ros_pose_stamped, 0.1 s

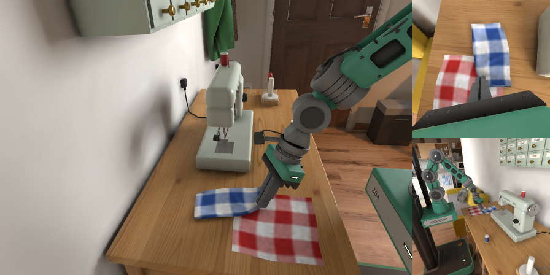R 454 -15 33, 32 12 -94, 34 -94 0, 2. Camera 487 441 511, 19 -83 -52, -98 -19 -6
pose: {position: {x: 0.4545, y: -0.0148, z: 0.0328}, orientation: {x: -0.970, y: -0.168, z: -0.172, w: 0.030}}
gripper: {position: 0.0019}

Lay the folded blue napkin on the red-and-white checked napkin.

pose: {position: {x: 0.4126, y: 0.0118, z: 0.0300}, orientation: {x: -0.986, y: -0.105, z: -0.127, w: 0.016}}
gripper: {position: 0.0004}
